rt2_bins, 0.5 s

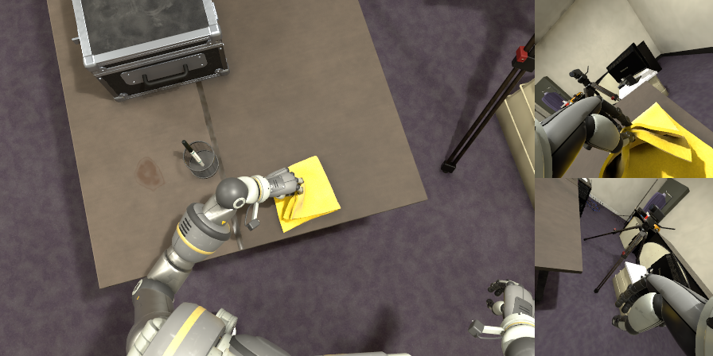R 630 -306 254, 0 0 -100, 100 0 0, 11, tips 12 28 105, 20 51 105, 5 51 105, -8 34 55, -18 33 50. L 651 163 83, 21 -26 -94, -73 60 -32, 0, tips 16 -34 104, 21 -49 106, 3 -43 103, -8 -36 47, -18 -35 43. Camera 451 115 1181, 17 11 -98, 50 -87 -1

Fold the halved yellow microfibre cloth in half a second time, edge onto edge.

0 128 128 128 128 128 128 220 128 128 128 128 128 128 128 128 128 128 128 128 128 128 128 117 124 112 109 142 120 255 128 128 128 128 128 128 128 128 128 128 128 128 128 128 128
